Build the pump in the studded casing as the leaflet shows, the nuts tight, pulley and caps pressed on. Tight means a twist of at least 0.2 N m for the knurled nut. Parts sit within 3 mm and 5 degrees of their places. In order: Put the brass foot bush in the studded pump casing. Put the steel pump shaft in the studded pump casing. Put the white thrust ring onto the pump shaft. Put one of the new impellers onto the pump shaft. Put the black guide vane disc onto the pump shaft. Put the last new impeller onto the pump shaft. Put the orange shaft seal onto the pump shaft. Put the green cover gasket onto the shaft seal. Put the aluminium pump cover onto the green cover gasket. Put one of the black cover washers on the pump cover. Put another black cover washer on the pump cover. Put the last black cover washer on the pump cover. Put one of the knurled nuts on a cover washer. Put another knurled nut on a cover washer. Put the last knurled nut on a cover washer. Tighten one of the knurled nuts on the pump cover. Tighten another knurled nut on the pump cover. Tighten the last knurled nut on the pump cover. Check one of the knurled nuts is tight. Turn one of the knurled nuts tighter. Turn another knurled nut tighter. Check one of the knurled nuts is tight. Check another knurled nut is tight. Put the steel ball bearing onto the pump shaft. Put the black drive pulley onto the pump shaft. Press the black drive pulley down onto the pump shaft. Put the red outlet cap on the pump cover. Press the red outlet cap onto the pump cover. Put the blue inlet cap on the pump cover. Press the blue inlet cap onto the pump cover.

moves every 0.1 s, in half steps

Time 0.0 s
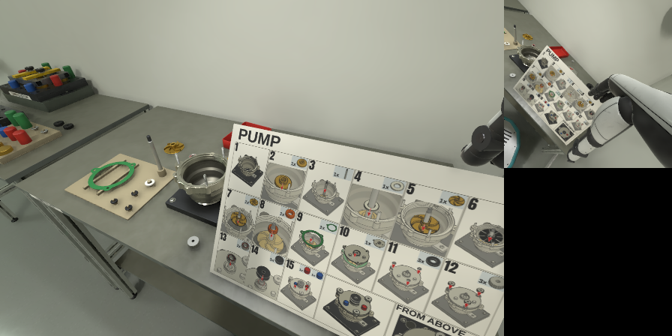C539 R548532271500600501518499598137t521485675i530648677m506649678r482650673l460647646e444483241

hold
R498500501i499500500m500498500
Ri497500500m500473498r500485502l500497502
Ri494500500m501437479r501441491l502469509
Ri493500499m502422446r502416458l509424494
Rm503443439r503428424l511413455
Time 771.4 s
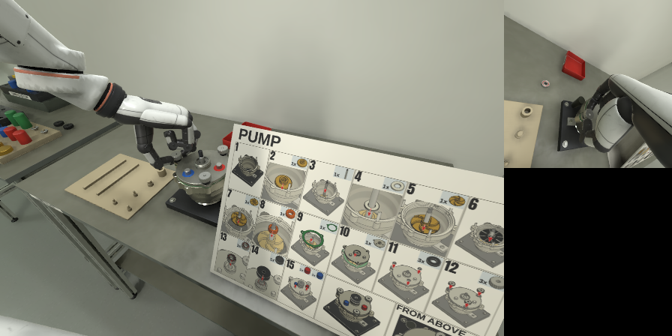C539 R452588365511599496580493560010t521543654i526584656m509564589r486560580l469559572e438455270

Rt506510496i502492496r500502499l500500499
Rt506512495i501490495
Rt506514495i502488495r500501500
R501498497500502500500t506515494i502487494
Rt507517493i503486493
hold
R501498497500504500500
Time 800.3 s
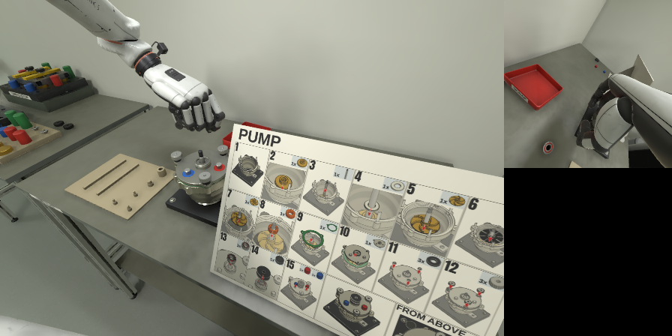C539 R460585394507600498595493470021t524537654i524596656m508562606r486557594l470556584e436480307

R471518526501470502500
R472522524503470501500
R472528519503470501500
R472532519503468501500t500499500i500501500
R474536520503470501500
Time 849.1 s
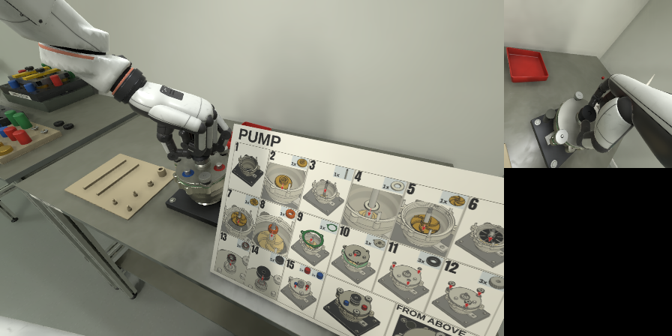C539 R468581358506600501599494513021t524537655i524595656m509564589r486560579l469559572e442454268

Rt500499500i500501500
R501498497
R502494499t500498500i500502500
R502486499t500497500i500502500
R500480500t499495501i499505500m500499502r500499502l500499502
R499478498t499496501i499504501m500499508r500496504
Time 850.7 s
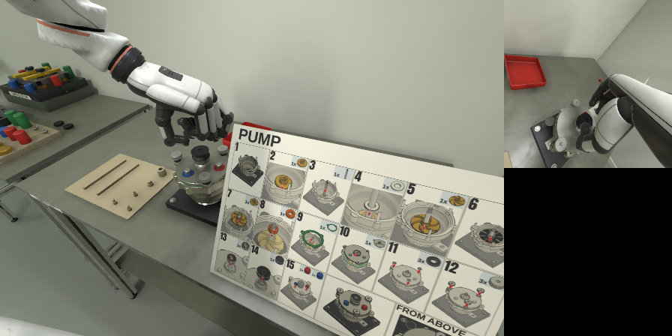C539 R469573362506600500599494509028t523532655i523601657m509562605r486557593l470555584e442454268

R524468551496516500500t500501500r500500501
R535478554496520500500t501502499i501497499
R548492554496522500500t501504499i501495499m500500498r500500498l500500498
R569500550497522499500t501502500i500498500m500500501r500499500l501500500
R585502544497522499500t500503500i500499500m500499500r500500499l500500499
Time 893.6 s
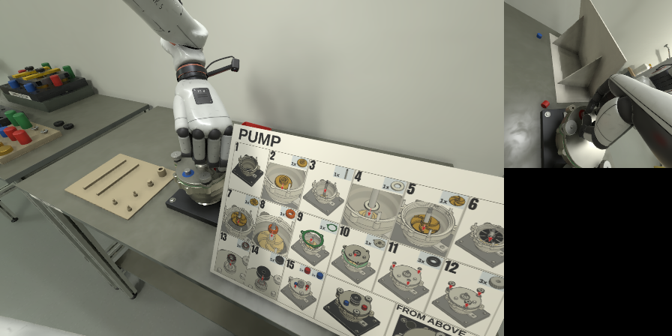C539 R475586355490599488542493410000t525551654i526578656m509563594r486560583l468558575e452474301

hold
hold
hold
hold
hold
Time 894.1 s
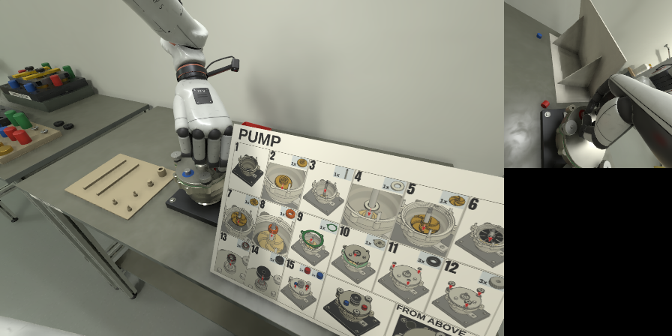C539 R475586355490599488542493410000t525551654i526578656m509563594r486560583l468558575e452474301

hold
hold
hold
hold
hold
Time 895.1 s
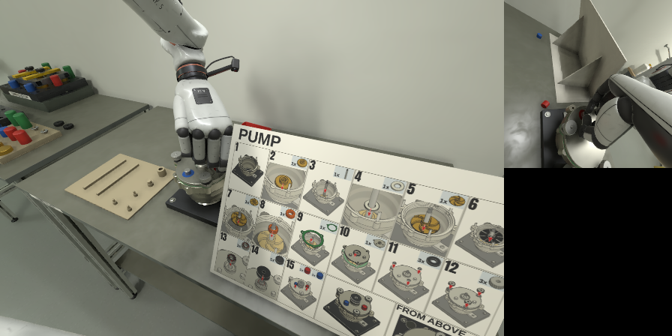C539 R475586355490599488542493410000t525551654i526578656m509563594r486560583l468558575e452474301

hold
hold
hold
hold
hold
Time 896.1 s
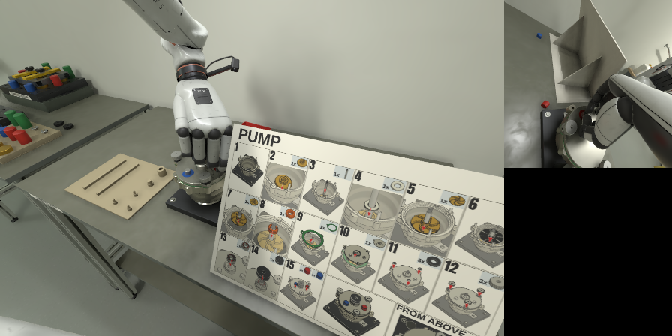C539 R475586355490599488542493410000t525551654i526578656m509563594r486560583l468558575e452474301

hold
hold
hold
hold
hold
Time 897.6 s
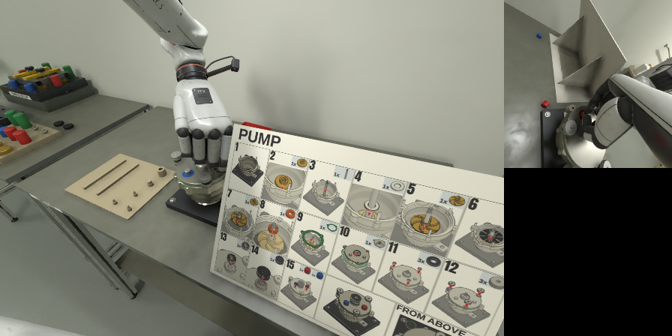C539 R475586355490599488542493410000t525551654i526578656m509563594r486560583l468558575e452474301

hold
hold
hold
hold
hold
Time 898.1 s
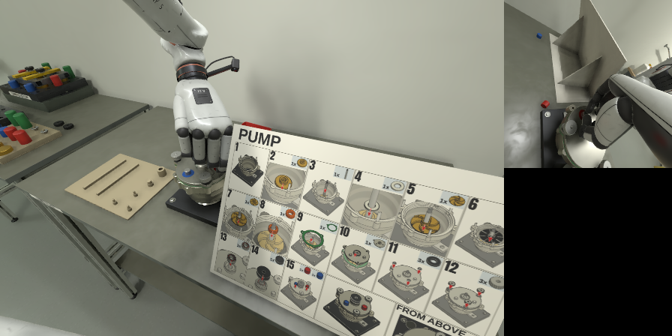C539 R475586355490599488542493410000t525551654i526578656m509563594r486560583l468558575e452474301

hold
hold
hold
hold
hold
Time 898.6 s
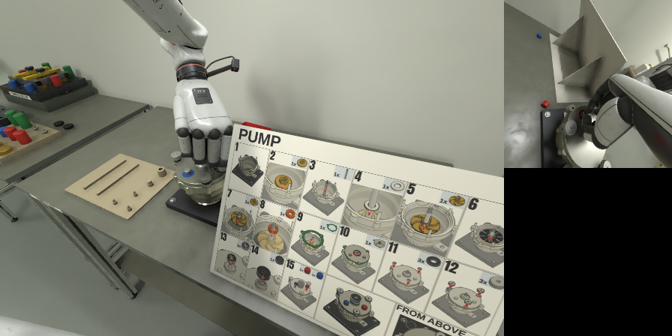C539 R475586355490599488542493410000t525551654i526578656m509563594r486560583l468558575e452474301

hold
hold
hold
hold
hold
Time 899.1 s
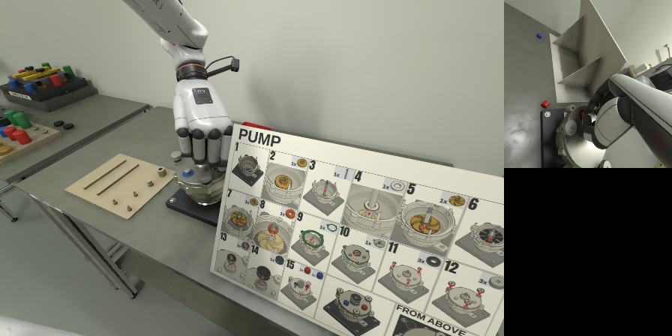C539 R475586355490599488542493410000t525551654i526578656m509563594r486560583l468558575e452474301

hold
hold
hold
hold
hold
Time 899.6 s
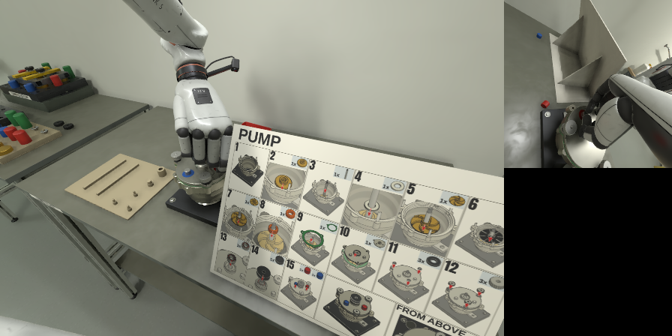C539 R475586355490599488542493410000t525551654i526578656m509563594r486560583l468558575e452474301

hold
hold
hold
hold
hold
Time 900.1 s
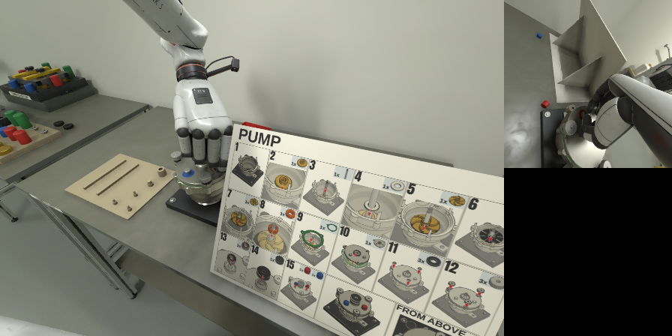C539 R475586355490599488542493410000t525551654i526578656m509563594r486560583l468558575e452474301

hold
hold
hold
hold
hold
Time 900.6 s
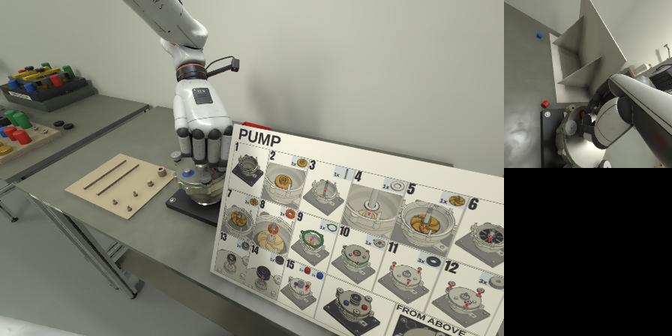C539 R475586355490599488542493410000t525551654i526578656m509563594r486560583l468558575e452474301

hold
hold
hold
hold
hold
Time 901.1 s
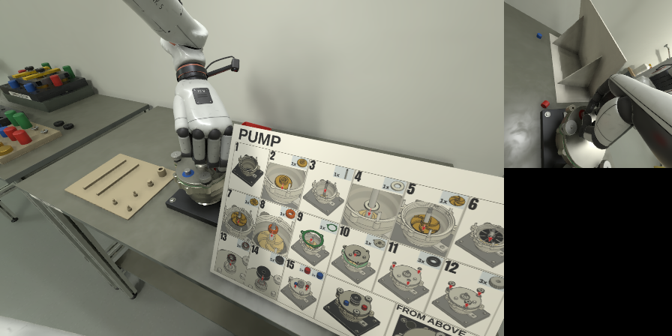C539 R475586355490599488542493410000t525551654i526578656m509563594r486560583l468558575e452474301

hold
hold
hold
hold
hold
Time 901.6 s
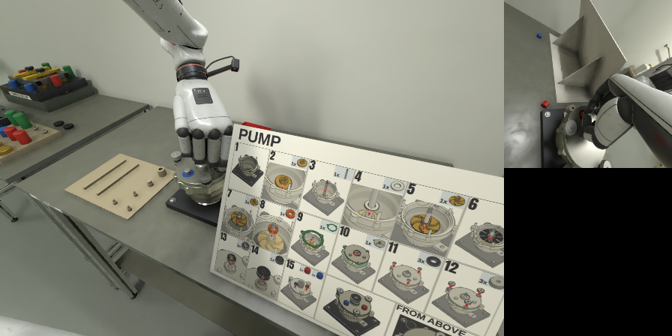C539 R475586355490599488542493410000t525551654i526578656m509563594r486560583l468558575e452474301

hold
hold
hold
hold
hold
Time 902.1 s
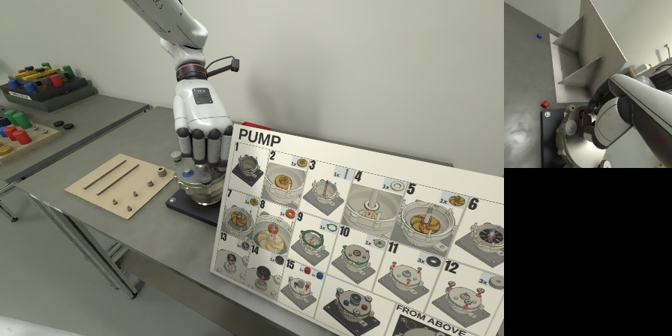C539 R475586355490599488542493410000t525551654i526578656m509563594r486560583l468558575e452474301

hold
hold
hold
hold
hold
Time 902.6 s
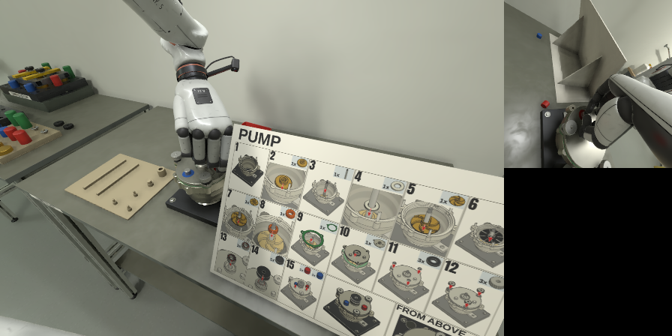C539 R475586355490599488542493410000t525551654i526578656m509563594r486560583l468558575e452474301

hold
hold
hold
hold
hold
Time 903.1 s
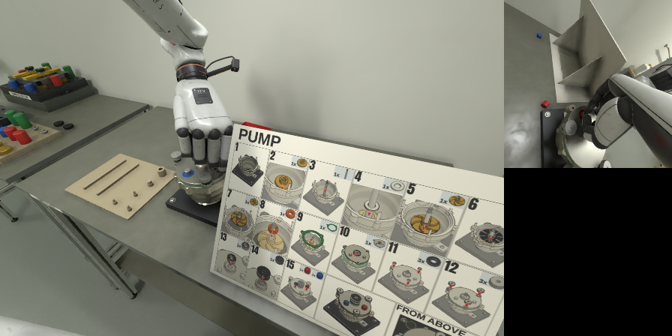C539 R475586355490599488542493410000t525551654i526578656m509563594r486560583l468558575e452474301

hold
hold
hold
hold
hold
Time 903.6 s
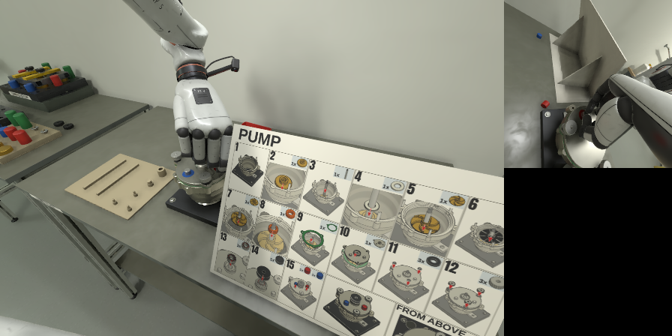C539 R475586355490599488542493410000t525551654i526578656m509563594r486560583l468558575e452474301

hold
hold
hold
hold
hold
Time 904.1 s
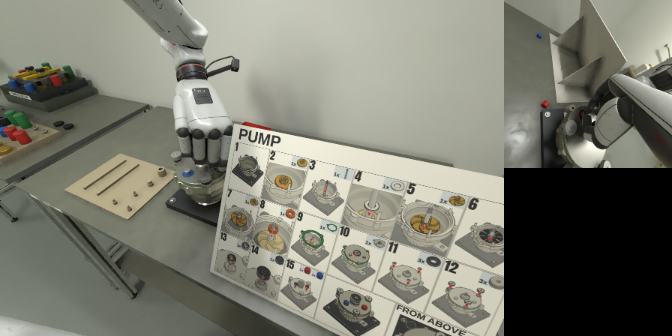C539 R475586355490599488542493410000t525551654i526578656m509563594r486560583l468558575e452474301

hold
hold
hold
hold
hold
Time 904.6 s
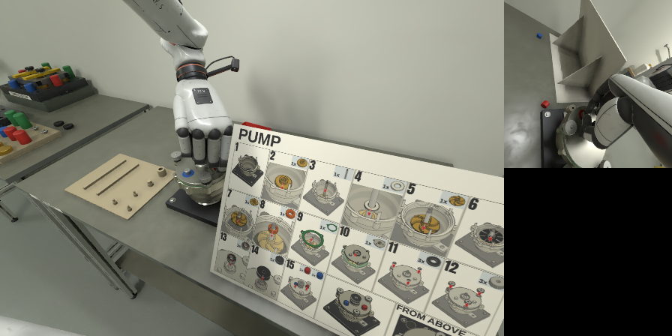C539 R475586355490599488542493410000t525551654i526578656m509563594r486560583l468558575e452474301

hold
hold
hold
hold
hold
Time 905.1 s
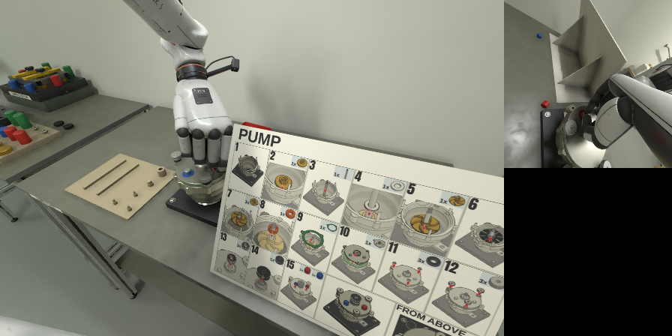C539 R475586355490599488542493410000t525551654i526578656m509563594r486560583l468558575e452474301

hold
hold
hold
hold
hold
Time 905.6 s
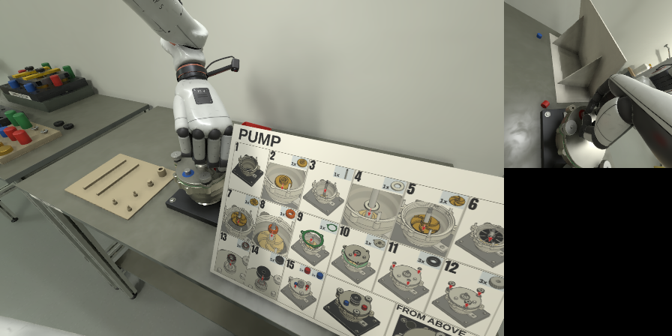C539 R475586355490599488542493410000t525551654i526578656m509563594r486560583l468558575e452474301

hold
hold
hold
hold
hold
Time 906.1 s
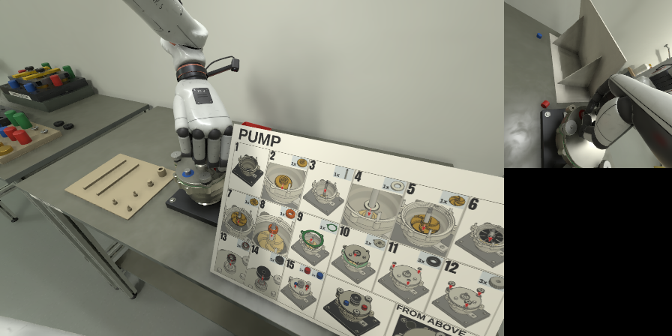C539 R475586355490599488542493410000t525551654i526578656m509563594r486560583l468558575e452474301

hold
hold
hold
hold
hold
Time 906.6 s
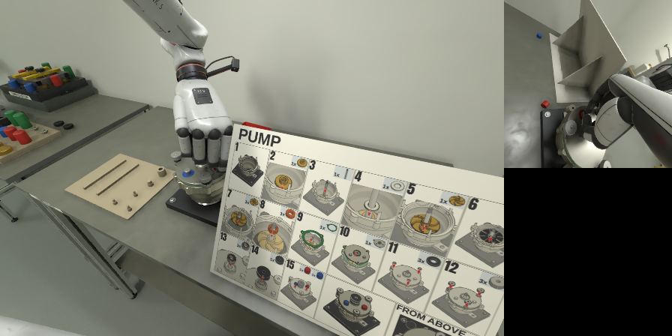C539 R475586355490599488542493410000t525551654i526578656m509563594r486560583l468558575e452474301

hold
hold
hold
hold
hold
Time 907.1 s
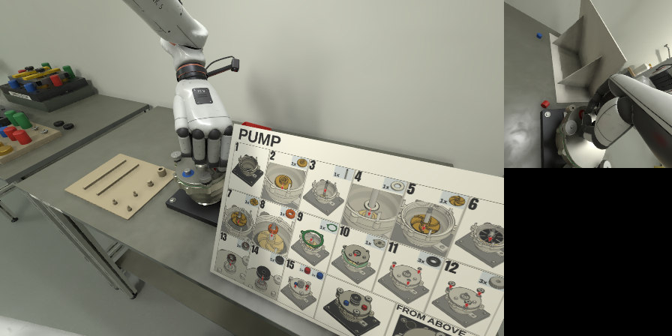C539 R475586355490599488542493410000t525551654i526578656m509563594r486560583l468558575e452474301

hold
hold
hold
hold
hold
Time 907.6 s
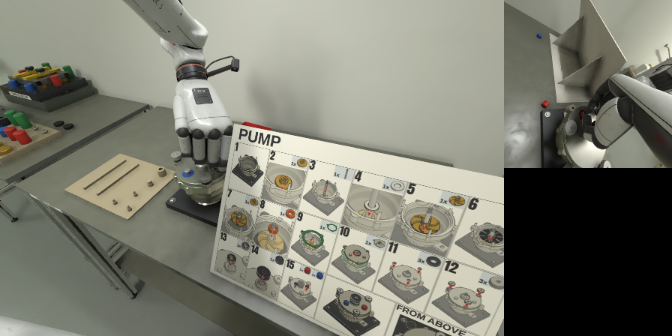C539 R475586355490599488542493410000t525551654i526578656m509563594r486560583l468558575e452474301

hold
hold
hold
hold
hold
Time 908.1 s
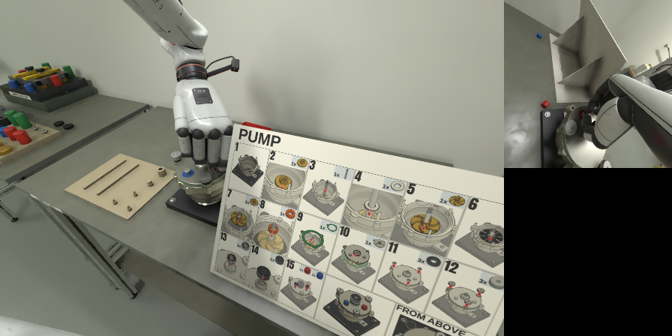C539 R475586355490599488542493410000t525551654i526578656m509563594r486560583l468558575e452474301

hold
hold
hold
hold
hold
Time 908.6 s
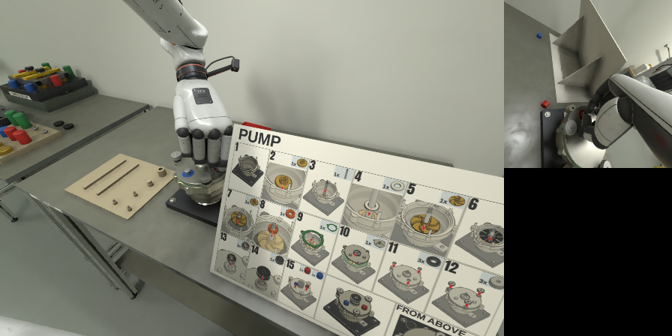C539 R475586355490599488542493410000t525551654i526578656m509563594r486560583l468558575e452474301

hold
hold
hold
hold
hold
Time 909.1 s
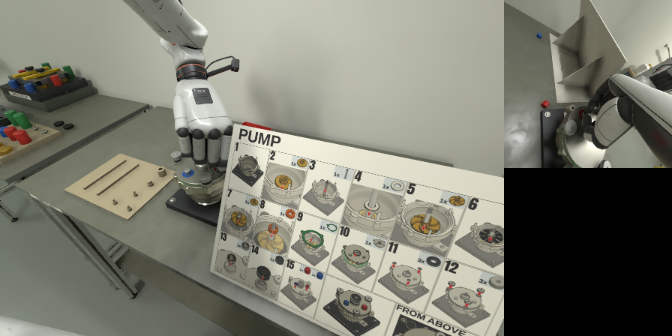C539 R475586355490599488542493410000t525551654i526578656m509563594r486560583l468558575e452474301

hold
hold
hold
hold
hold
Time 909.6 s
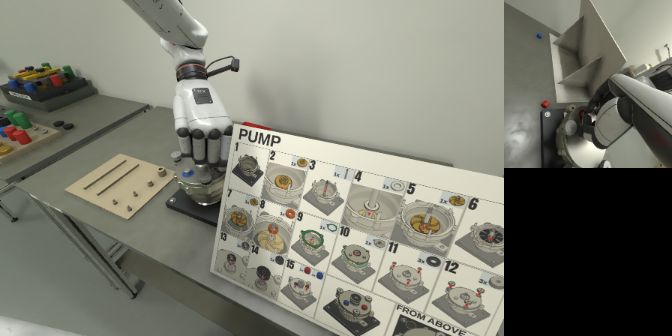C539 R475586355490599488542493410000t525551654i526578656m509563594r486560583l468558575e452474301

hold
hold
hold
hold
hold
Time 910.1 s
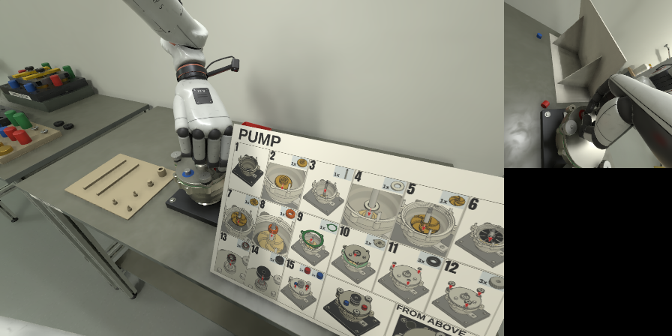C539 R475586355490599488542493410000t525551654i526578656m509563594r486560583l468558575e452474301

hold
hold
hold
hold
hold
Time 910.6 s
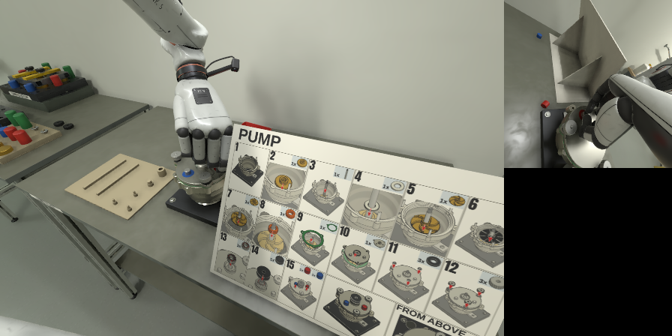C539 R475586355490599488542493410000t525551654i526578656m509563594r486560583l468558575e452474301

hold
hold
hold
hold
hold
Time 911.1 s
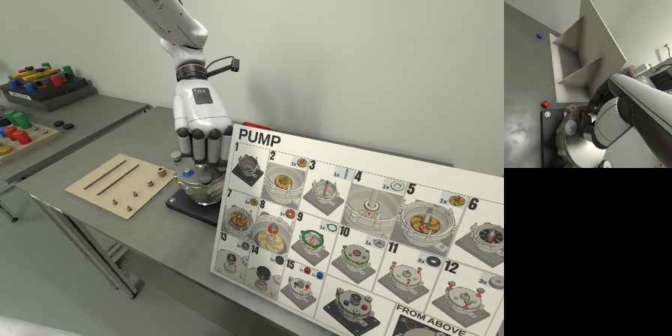C539 R475586355490599488542493410000t525551654i526578656m509563594r486560583l468558575e452474301

hold
hold
hold
hold
hold
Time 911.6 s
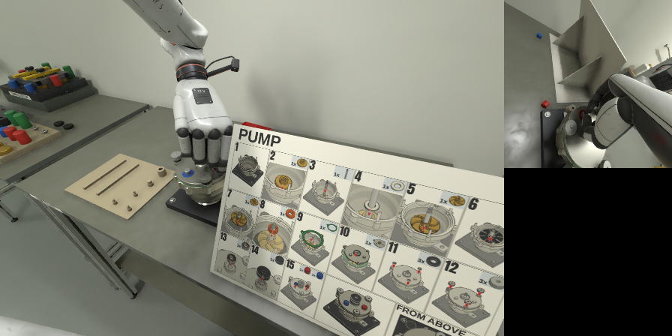C539 R475586355490599488542493410000t525551654i526578656m509563594r486560583l468558575e452474301

hold
hold
hold
hold
hold
